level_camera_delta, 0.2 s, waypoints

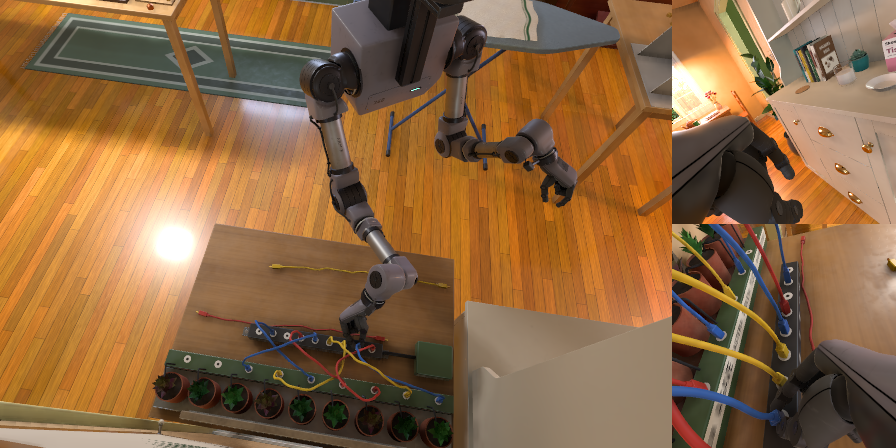R 95 1103 235, 17 67 -73, -83 50 27, 0, tips 6 39 123, 21 53 125, 5 45 62, -12 43 56, -28 40 51. L 689 981 636, 12 96 -26, -86 23 45, 11, tips 15 -28 125, 22 -65 125, 5 -44 74, -11 -40 66, -27 -38 59. Base. Camera 1158, 3 87 48, 100 -3 0

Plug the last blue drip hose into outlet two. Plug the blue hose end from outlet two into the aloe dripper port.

R500507501501500500500t513524491i498480490m500499501r500500500l500500500 L500500500500500500499t500500500i500501500m500500499r500500499l500500500 B500500500
